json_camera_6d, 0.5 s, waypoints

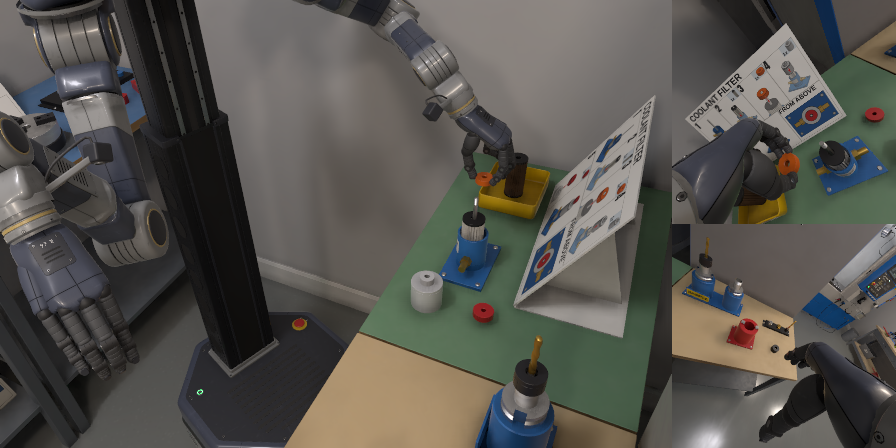R -274 124 688, 7 77 63, 65 44 -62, 96, tips 15 -12 123, 21 106 124, 4 106 125, -13 107 122, -28 104 102. L 292 -95 1130, 7 78 63, -91 -21 36, 26, tips 15 -25 124, 24 -65 125, 6 -66 126, -10 -41 58, -21 -40 53. Base. Camera 838, -7 -78 -63
{"right": {"position": [-0.274, 0.124, 0.688], "rotation": [0.755, -0.454, 0.473, 0.652, 0.441, -0.617], "gripper": 0.096, "thumb": [0.015, -0.012, 0.123], "index": [0.021, 0.106, 0.124], "middle": [0.004, 0.106, 0.125], "ring": [-0.013, 0.107, 0.122], "little": [-0.028, 0.104, 0.102]}, "left": {"position": [0.292, -0.095, 1.130], "rotation": [-0.411, 0.595, -0.691, -0.909, -0.208, 0.362], "gripper": 0.026, "thumb": [0.015, -0.025, 0.124], "index": [0.024, -0.065, 0.125], "middle": [0.006, -0.066, 0.126], "ring": [-0.010, -0.041, 0.058], "little": [-0.021, -0.040, 0.053]}, "base": [0.000, 0.000, 0.000]}

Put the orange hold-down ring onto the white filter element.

{"right": {"position": [-0.274, 0.125, 0.688], "rotation": [0.755, -0.455, 0.472, 0.652, 0.442, -0.617], "gripper": 0.096, "thumb": [0.015, -0.012, 0.123], "index": [0.021, 0.106, 0.124], "middle": [0.004, 0.106, 0.125], "ring": [-0.013, 0.107, 0.122], "little": [-0.028, 0.104, 0.102]}, "left": {"position": [0.264, -0.072, 1.078], "rotation": [-0.468, 0.581, -0.666, -0.881, -0.247, 0.404], "gripper": 0.011, "thumb": [0.016, -0.042, 0.120], "index": [0.023, -0.057, 0.123], "middle": [0.006, -0.056, 0.122], "ring": [-0.010, -0.043, 0.056], "little": [-0.021, -0.041, 0.052]}, "base": [0.000, 0.000, 0.000]}
